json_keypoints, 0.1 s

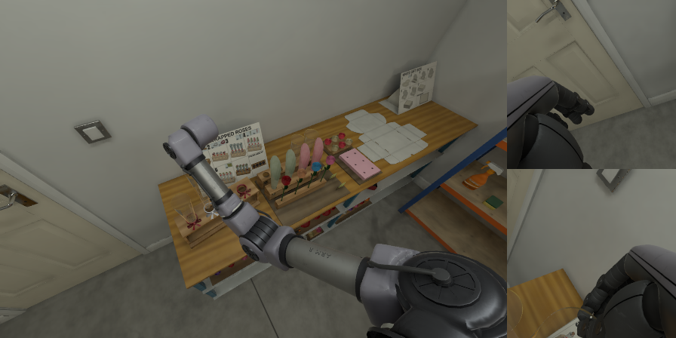R 664 -224 411, -3 -2 -100, 99 14 -3, 0, tips 15 42 124, 21 54 125, 5 51 125, -12 42 56, -28 39 51. L 476 359 253, 0 0 -100, -100 0 0, 96, tips 15 12 123, 26 -105 124, 5 -106 125, -16 -106 122, -40 -102 103. Base. Head -48 52. Camera 210 -56 944, 41 -46 -79, -74 -67 0
{"right": {"points": [666.8, -221.9, 531.0, 653.8, -225.2, 411.4, 673.6, -222.4, 410.8], "thumb": [15.1, 42.3, 124.1], "index": [21.1, 54.5, 124.8], "middle": [5.0, 50.8, 125.4], "ring": [-11.7, 42.3, 55.9], "little": [-27.6, 39.5, 50.9]}, "left": {"points": [475.7, 358.7, 373.1, 417.7, 358.7, 253.1, 533.7, 358.7, 253.1], "thumb": [15.0, 12.0, 123.1], "index": [25.9, -105.4, 124.4], "middle": [5.0, -106.2, 125.3], "ring": [-16.1, -106.3, 121.7], "little": [-39.7, -102.0, 103.2]}, "base": [0.0, 0.0, 0.000], "head": [-0.839, 0.908]}

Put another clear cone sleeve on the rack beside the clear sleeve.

{"right": {"points": [667.8, -222.2, 526.0, 654.9, -225.7, 406.3, 674.6, -222.6, 405.8], "thumb": [15.9, 51.1, 120.9], "index": [21.1, 50.0, 123.2], "middle": [5.0, 45.9, 123.1], "ring": [-11.6, 42.4, 55.8], "little": [-27.3, 39.2, 51.4]}, "left": {"points": [475.8, 358.8, 373.2, 417.7, 358.7, 253.2, 533.7, 358.8, 253.1]}, "base": [0.1, 0.3, 0.000]}
